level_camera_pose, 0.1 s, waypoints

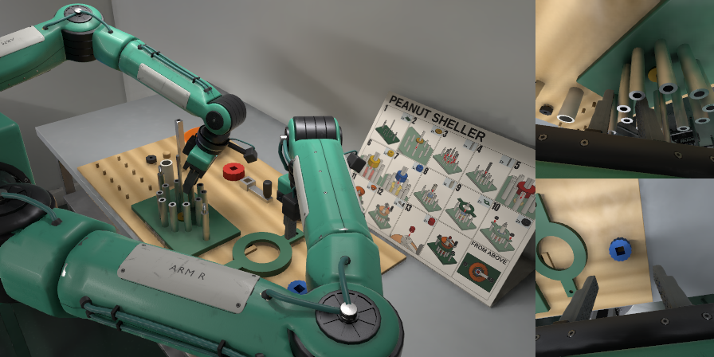R 72 574 677, 0 100 0, 62 0 -78, 70. L -172 635 958, -42 90 11, -27 0 -96, 28. Camera 723, 1 54 84, 100 -1 0
R518643419500600500562500422070 L457659489458590511473500404028

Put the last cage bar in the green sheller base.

R518643419500600499562500422071 L457659489458590512473500404025
